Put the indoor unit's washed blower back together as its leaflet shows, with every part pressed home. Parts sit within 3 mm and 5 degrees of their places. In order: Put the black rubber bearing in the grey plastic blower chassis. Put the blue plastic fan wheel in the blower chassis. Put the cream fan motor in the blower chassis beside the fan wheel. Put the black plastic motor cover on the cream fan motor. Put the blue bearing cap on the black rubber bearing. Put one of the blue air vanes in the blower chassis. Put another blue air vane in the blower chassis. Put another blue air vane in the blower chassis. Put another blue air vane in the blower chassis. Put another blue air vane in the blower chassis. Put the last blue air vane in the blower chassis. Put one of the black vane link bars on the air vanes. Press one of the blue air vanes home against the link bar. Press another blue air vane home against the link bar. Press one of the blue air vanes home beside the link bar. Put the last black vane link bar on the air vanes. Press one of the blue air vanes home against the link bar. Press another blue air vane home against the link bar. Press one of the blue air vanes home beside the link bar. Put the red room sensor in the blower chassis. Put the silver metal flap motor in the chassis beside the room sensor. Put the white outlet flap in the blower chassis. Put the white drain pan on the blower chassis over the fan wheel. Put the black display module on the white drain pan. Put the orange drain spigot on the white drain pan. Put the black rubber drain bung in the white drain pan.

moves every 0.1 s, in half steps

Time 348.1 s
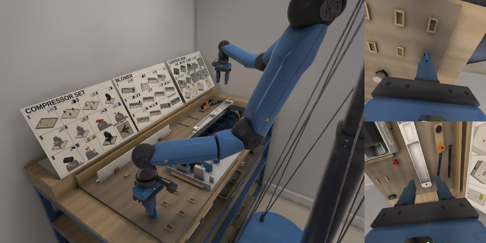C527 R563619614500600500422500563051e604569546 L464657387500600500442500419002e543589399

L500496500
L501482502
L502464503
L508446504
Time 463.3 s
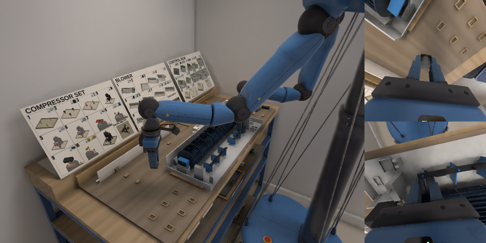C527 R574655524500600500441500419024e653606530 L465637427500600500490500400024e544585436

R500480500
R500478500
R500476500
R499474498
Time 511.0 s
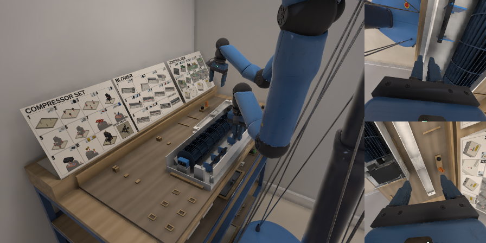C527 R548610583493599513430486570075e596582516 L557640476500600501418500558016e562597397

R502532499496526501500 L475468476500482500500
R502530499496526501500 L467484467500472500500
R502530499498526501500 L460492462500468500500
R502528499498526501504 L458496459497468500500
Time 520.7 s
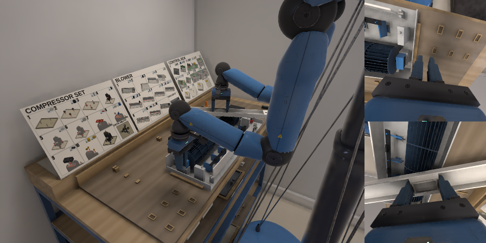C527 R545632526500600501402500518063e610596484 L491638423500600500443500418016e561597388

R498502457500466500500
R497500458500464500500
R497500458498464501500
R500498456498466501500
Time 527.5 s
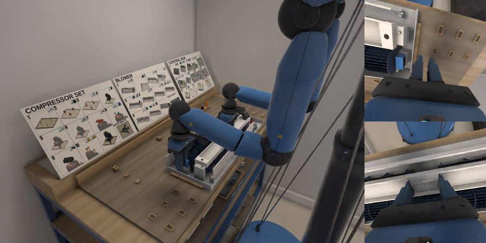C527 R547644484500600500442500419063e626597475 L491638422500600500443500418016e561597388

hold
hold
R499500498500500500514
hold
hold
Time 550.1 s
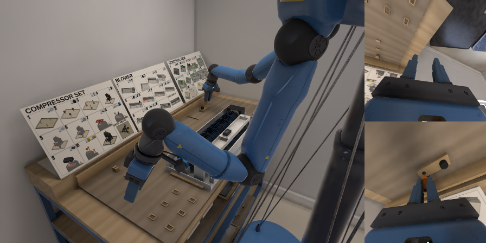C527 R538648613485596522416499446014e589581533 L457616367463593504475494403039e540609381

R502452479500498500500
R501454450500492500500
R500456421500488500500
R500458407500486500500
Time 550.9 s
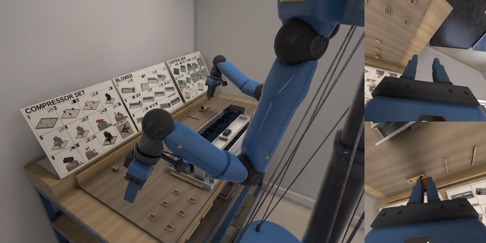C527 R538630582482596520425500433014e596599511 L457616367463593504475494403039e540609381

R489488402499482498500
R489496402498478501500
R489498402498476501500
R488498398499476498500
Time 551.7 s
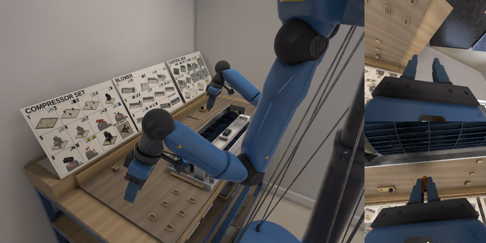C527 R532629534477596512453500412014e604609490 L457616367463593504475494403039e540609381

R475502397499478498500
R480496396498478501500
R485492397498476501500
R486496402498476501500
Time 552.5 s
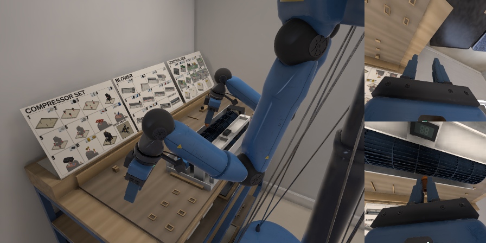C527 R524628492474597504483500401014e607610478 L457616367463593504475494403039e540609381

R475500397498478501500
R475500397498476501500
R475498400500476500500
R474494403500478500500
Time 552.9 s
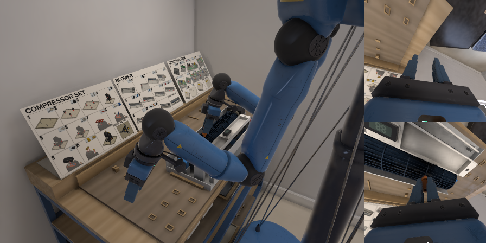C527 R518627467474597500503500400014e604610474 L457616367463593504475494403039e540609381

R476494401497478500500
R480498401497478500500
R482502402498478501500
R484506406498480501500
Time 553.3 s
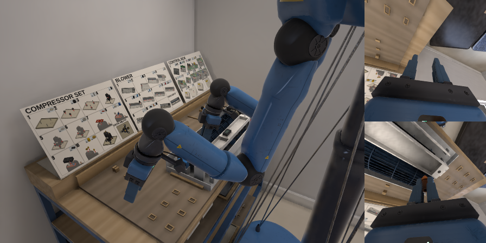C527 R514627445475597495519500402014e598608468 L457616367463593504475494403039e540609381

R485510414500482500500
R490516445500488500500
R495522476
R500522493
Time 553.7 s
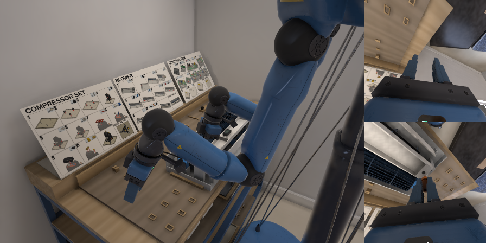C527 R512632435475597493526500403014e595606464 L457616367463593504475494403039e540609381

R500518497
hold
hold
hold
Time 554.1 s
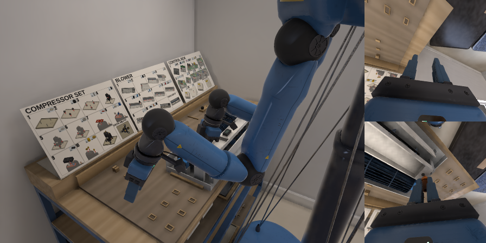C527 R512633435475597493526499403014e596607464 L457616367463593504475494403039e540609381

hold
hold
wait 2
R502500503
R505500506
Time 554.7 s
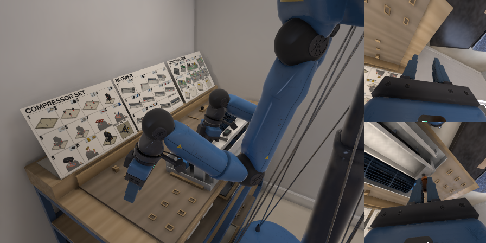C527 R512633435475597493526499403014e596607465 L457616367463593504475494403039e540609381

R505502506
R504502505
R502500503
R501500502
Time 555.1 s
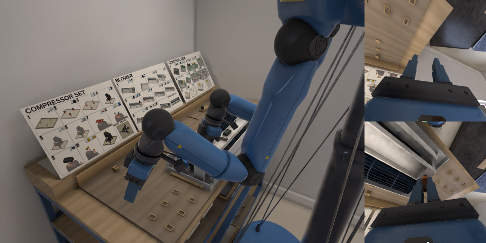C527 R513634436475597493526499403014e597607465 L457616367463593504475494403039e540609381

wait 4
R497500500
hold
hold
R500502500
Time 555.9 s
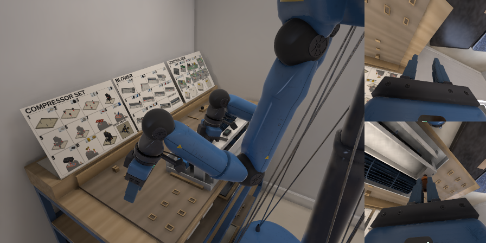C527 R513634436475597493526499403014e597607465 L457616367463593504475494403039e540609381

hold
R500504500
R501504502
R501504502
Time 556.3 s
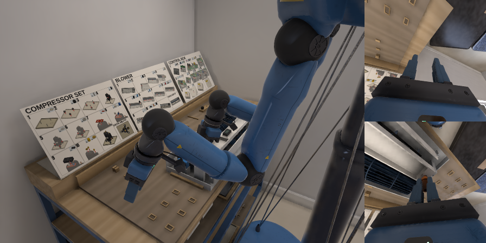C527 R513635436475597493526499403014e597607465 L457616367463593504475494403039e540609381

R501504502
R500506503
R500506503
R500506503
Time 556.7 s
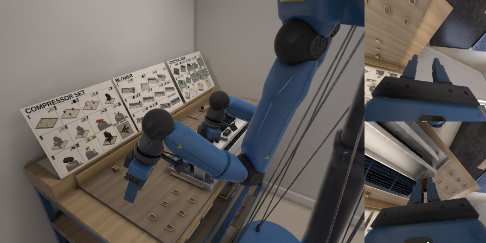C527 R513636436475597492526499403014e598607465 L457616367463593504475494403039e540609381

R500506503
R500506503
R500506503
R498506501
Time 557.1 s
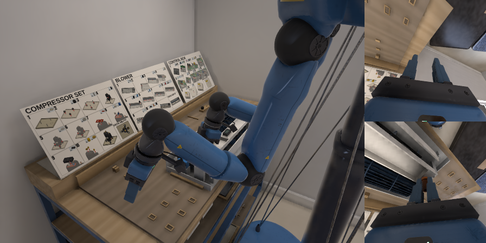C527 R513637436475597492526499404014e598607466 L457616367463593504475494403039e540609381

R498506501
R498504501
R500504500
R500506500
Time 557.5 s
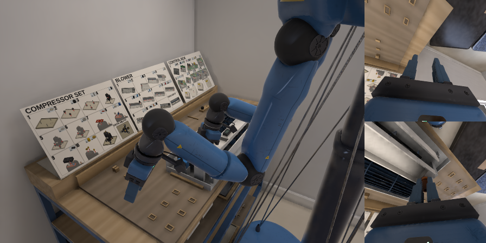C527 R513637436475597493526499403014e598608466 L457615367463593504475494403039e540609381

R498508501
R500510503
R498500501
hold
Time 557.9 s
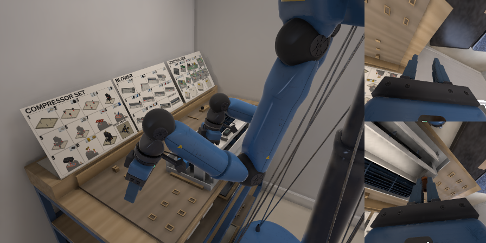C527 R513637436475597493526500403014e598608465 L457616367463593504475494403039e540609381

hold
hold
hold
hold
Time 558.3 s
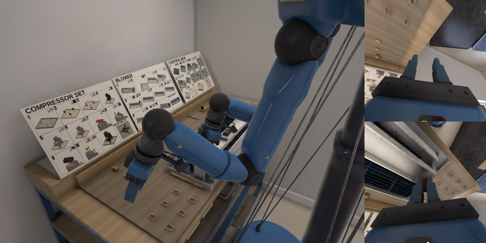C527 R513637436475597493526500403014e598608465 L457615367463593504475494403039e540609381

R498500501500500500516
R500500503
hold
hold
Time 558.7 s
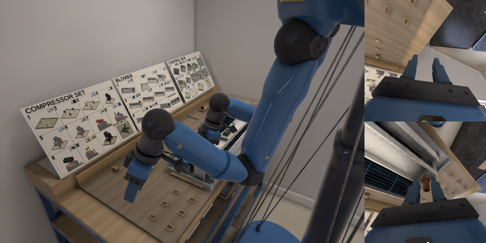C527 R513638436475597493526500403030e598608466 L457616367463593504475494403039e540609381

R500500500
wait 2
R500492497
R500482497
R500468497
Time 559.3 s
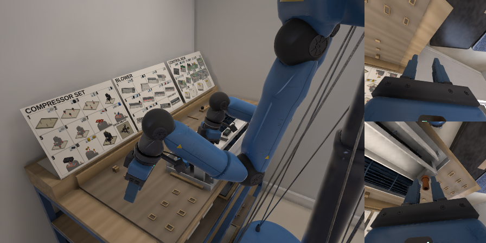C527 R513636436475597493526500403030e598607465 L457616367463593504475494403039e540609381

R499458498
R499458508500502500500
R501464526500506500500
R506480557500514500500
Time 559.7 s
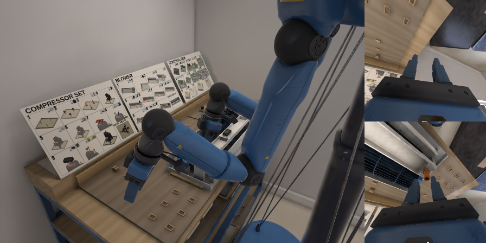C527 R513627438475597493524500403030e595606465 L457616367463593504475494403039e540609381

R509498587500522500504
R512504602500524500500
R510502603500524500500
R509500602502526499500
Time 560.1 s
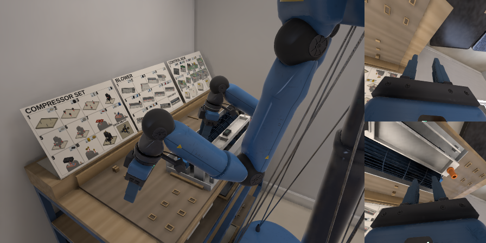C527 R515627459474596497507499400034e599608471 L457615367463593504475494403039e540609381

R511498601502526499500
R511500601502524499500
R511504601501524502500
R512506599501524502500
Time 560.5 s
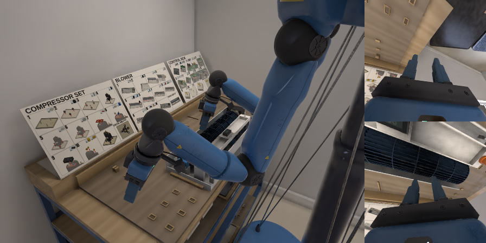C527 R517627479474597502490499400034e602609477 L457616367463593504475494403039e540609381

R514504598502524499503
R514502598502524499500
R512502599502524499500
R512504602501524502500
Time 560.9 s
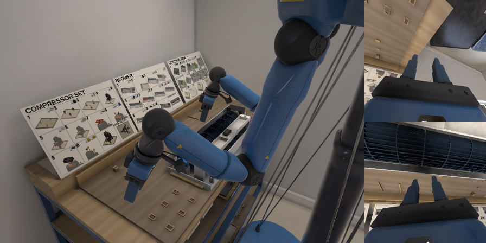C527 R520628504475597507470499405034e602609481 L457616367463593504475494403039e540609381

R513506604501524502503
R514506601502522499496
R513504597502522499500
R513508597500522500500
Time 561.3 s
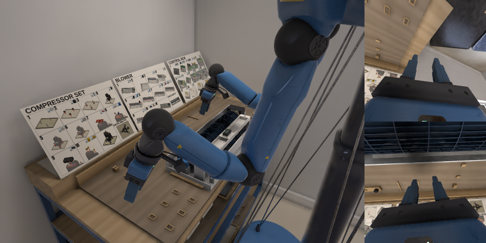C527 R523629526477597511454499411037e600608488 L457616367463593504475494403039e540609381

R511510598501520502506
R513512597503520500500
R512510595502522499500
R511508598500522500500
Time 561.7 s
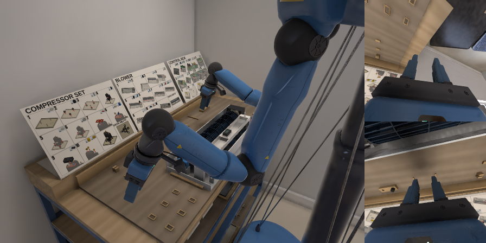C527 R526632548479597515440500420033e597605496 L457616367463593504475494403039e540609381

R511506601501522502500
R509506602502522499500
R509506602502520499500
R511506601501520502500
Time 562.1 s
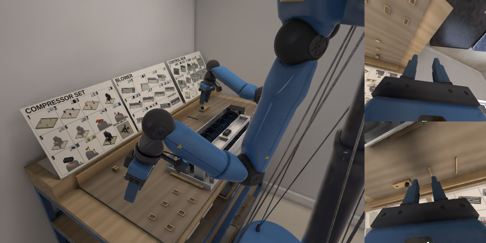C527 R527633568482597518429500430033e593600507 L457616367463593504475494403039e540609381

R513510597501520502500
R508520583502516499500
R502532565502508499500
R499540550
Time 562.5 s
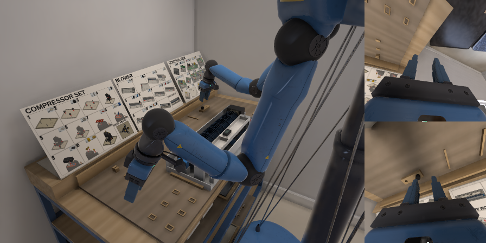C527 R530639589484597520420500439033e590594517 L457615367463593504475494403039e540609381

R500546544
R496546540501500502500
R495542538
R495532531
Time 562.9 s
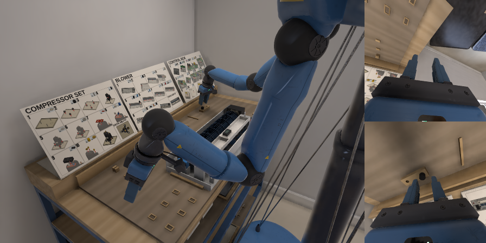C527 R529649599484597520420500440033e587588524 L457616367463593504475494403039e540609381

R498522521
R501510512
R500502503
hold
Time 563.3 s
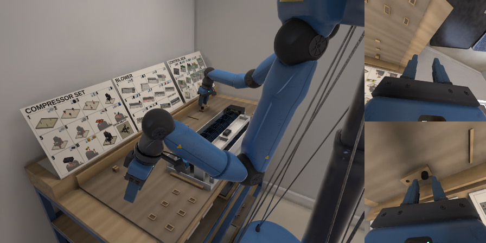C527 R529652602484597521420500440033e586585527 L457616367463593504475494403039e540609381

hold
hold
hold
R500504500
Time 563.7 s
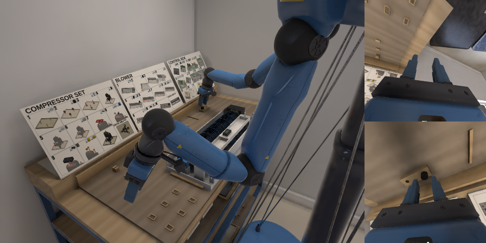C527 R529652602484596521420500440033e586586527 L457616367463593504475494403039e540609381

R500508500
R499510498
R499510498
R500512497
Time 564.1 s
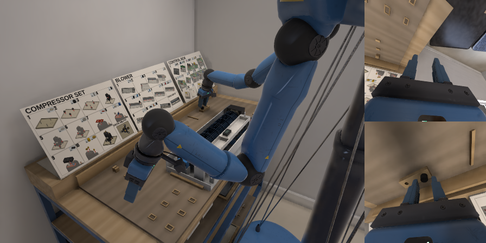C527 R529654602484596521420500440033e586585527 L457616367463593504475494403039e540609381

R502510499
R502510499
R501510502
R501510502
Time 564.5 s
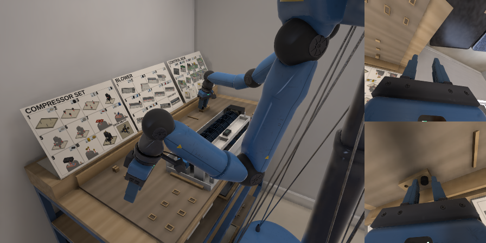C527 R529657602484596521420500440033e586585527 L457616367463593504475494403039e540609381

R500508500
R500504500
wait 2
R502500499500500500467
hold
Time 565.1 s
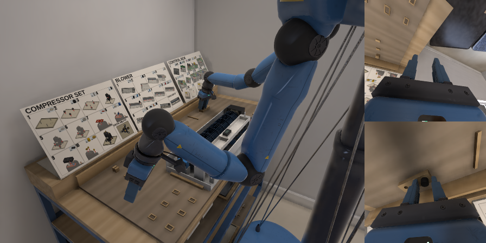C527 R529658602484596521420500440033e586585527 L457616367463593504475494403039e540609381

R500500500
hold
hold
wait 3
R497490500
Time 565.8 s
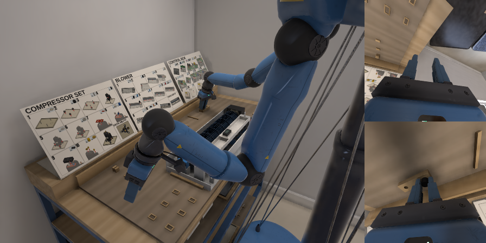C527 R529658602484596521420500440018e586585527 L457616367463593504475494403039e540609381

R494480499
R496466498
R499456498
R505454494
